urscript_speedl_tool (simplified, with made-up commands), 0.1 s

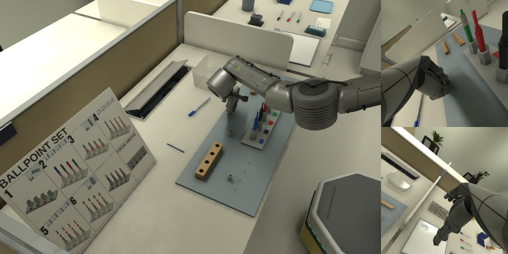R 478 448 1379, 0 100 0, -89 0 46, 104, tips 9 -10 133, 25 112 135, 7 113 135, -11 113 131. L 161 826 970, 2 100 4, -37 5 -93, 4, tips 17 -39 134, 25 -59 135, 7 -60 136, -11 -44 65. Base. Camera 865, 0 69 73, 100 -1 0

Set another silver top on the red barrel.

right: speedl(in_tool([0.000, 0.000, 0.000, 0.00, 0.00, 0.00]), a=5)
right: rq_move(0)
right: set_thumb([0.000, 0.000, 0.000])
right: set_index([0.000, 0.000, 0.000])
right: set_middle([0.000, 0.000, 0.000])
right: set_ring([0.000, 0.000, 0.000])
left: speedl(in_tool([0.019, 0.003, -0.122, -0.01, -0.06, -1.14]), a=5)
left: rq_move(255)
left: set_thumb([0.000, 0.000, 0.000])
left: set_index([0.000, 0.000, 0.000])
left: set_middle([0.000, 0.000, 0.000])
left: set_ring([0.000, -0.003, -0.010])
set_base([0.000, 0.000, 0.00])
